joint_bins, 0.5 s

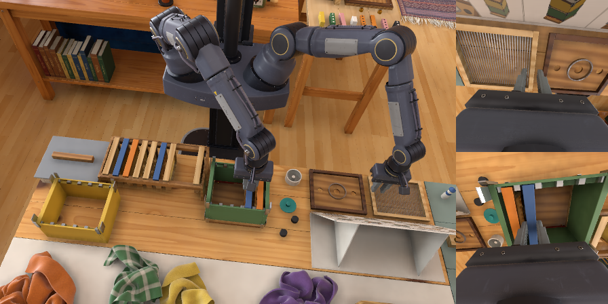R joints -34 70 -1 69 -19 55 47, 486 116 132, 0 0 -100, 0 -100 0, 18. L joints 45 48 -3 77 -18 42 -34, 400 566 60, 0 0 -100, 0 -100 0, 21. Torso joints 569. Camera 1058 41 1122, -57 -1 -82, -9 99 6

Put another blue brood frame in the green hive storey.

127 128 127 129 128 127 129 77 128 128 128 128 128 128 128 72 128
